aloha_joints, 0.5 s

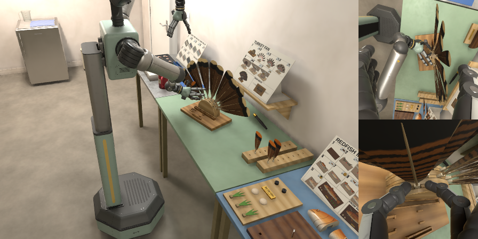R joints 58 -12 -111 60 -52 -86 -153, 595 72 120, 88 -26 -40, 14 -67 73, 21, tips 0 -20 144, 23 102 129, 0 18 146, -23 102 129. L joints 151 30 -128 105 -76 48 -17, 479 202 562, 0 -1 -100, 99 16 0, 126, tips 0 76 145, 23 -74 147, 0 -74 147, -23 -74 147. Torso joints 939. Base. Camera -143 -1616 1120, 28 79 -54, 95 -32 1
[2.636, 0.523, -2.229, 1.840, -1.334, 0.841, -0.302, 1.00, 0.000, 0.076, 0.145, 0.023, -0.074, 0.147, 0.000, -0.074, 0.147, -0.023, -0.074, 0.147, 1.020, -0.216, -1.941, 1.040, -0.905, -1.503, -2.677, 0.16, 0.000, -0.020, 0.144, 0.023, 0.102, 0.129, 0.000, 0.018, 0.146, -0.023, 0.102, 0.129, 0.939, 0.000, 0.000, 0.000]

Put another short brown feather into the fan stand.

[2.635, 0.521, -2.229, 1.838, -1.334, 0.841, -0.301, 1.00, 0.000, 0.076, 0.145, 0.023, -0.074, 0.147, 0.000, -0.074, 0.147, -0.023, -0.074, 0.147, 0.964, -0.092, -1.815, 1.243, -1.006, -1.652, -2.625, 0.16, 0.000, -0.020, 0.144, 0.023, 0.102, 0.130, 0.000, 0.018, 0.146, -0.023, 0.102, 0.130, 0.939, 0.000, 0.000, 0.000]
